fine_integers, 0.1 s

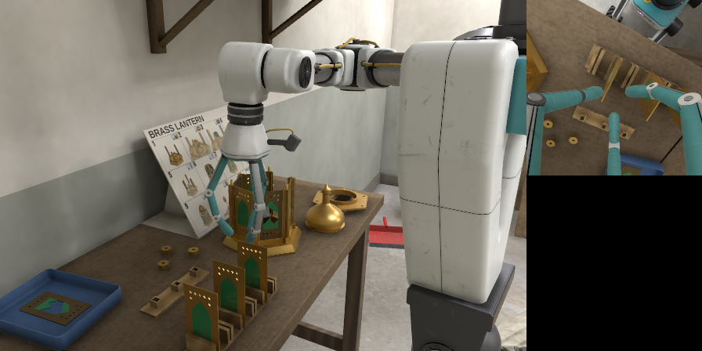R 382 -28 155, 3 2 -100, -9 100 1, 34, tips 0 -23 200, 21 12 200, -21 12 200. Base. Camera -82 499 511, 59 -74 -33, -79 -62 -1
38204,-2794,15499,-1453,31027,239,3437,0,-2320,19954,2068,1154,19961,-2071,1186,19952,0,0,0

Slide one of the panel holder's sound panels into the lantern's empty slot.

37187,-3760,15601,-2426,31316,71,3482,0,-2317,19957,2110,1208,19981,-2170,1222,19970,6,-3,2
